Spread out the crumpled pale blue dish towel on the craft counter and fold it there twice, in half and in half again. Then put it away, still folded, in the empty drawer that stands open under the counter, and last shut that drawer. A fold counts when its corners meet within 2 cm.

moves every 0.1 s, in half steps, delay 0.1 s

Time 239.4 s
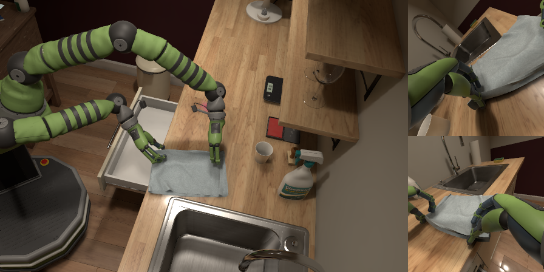C552 R488794453567574507510500401033t515517647i523565643m506565643e363748430 L541793451520597485504514599033t515483647i523435644m506436644e452696496

R500442486498498498500 L493446493504500497500
R503448464498496498500 L491452473507500495500
R509462433497494496500 L487470446509498493500e485472462
R512478409495492495500 L486482424511498491500
R514488393493492495500 L484494407513498490500
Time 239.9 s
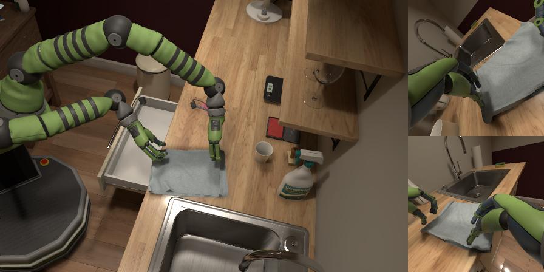C552 R490784447568573507512499401032t515517647i523564643m506565643e363743425 L540785447523597489504511599033t515483647i523435644m506436644e449691494

R515492385493490495500 L483500401515500490500
R514496389493490495500 L482500403513500490500
R514496393493490495500e486508434 L484502409513500490500
R509496414e486510450 L485500426511500491500
R507496434496496498500e492510469 L489498444
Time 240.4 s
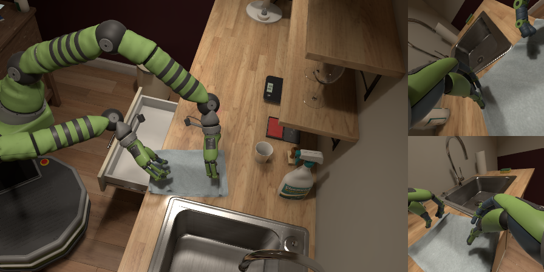C552 R493783426570571508519493402032t515517647i523564643m506565643e361743410 L538786429529596498504501600033t515483647i523435644m506436644e446687483

R503496462 L492496467505500495500
R500498482498498498500
hold
hold
L496496499500500500500
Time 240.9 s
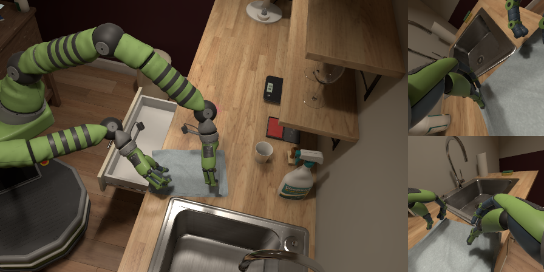C552 R494783420570571509520492402032t515517647i523564643m506565643e359744405 L537786423532595500504498600033t515483647i523435644m506436644e445687478

hold
hold
R496514503 L498510502
R496534503 L498524502
R495556505 L496542503
R497568506 L496550503
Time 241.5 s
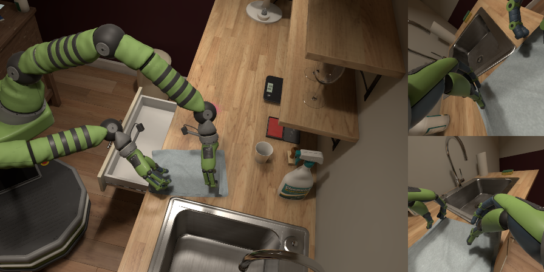C552 R494786420570571509520491402032t515517647i523564643m506565643e359745405 L537788423531595500504498600033t515483647i523435644m506436644e445687478

R498560504 L494546503
R496546503 L496534501
R496524501 L496518501
L498508500
L502502500
